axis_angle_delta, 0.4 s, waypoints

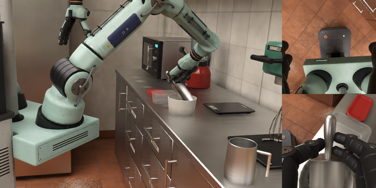R 633 -351 156, 21 66 -72, 96 -29 1, 11, tips 0 -18 176, 15 17 178, -15 15 178. L 402 70 314, 0 0 -100, 0 -100 0, 152, tips 0 92 177, 15 -91 178, -15 -91 178. Camera -732 -995 447, 83 50 -24, 53 -85 4

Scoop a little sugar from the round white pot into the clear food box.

right position: 0.8 2.8 -1.1; rotation: -0.97 0.26 0.00 17.1; gripper: 0.0; thumb: 0.0 2.1 -0.9; index: 0.0 -1.8 -0.7; middle: 0.0 -1.9 -0.9
left position: 0.0 0.0 0.0; rotation: -0.95 -0.32 0.01 0.1
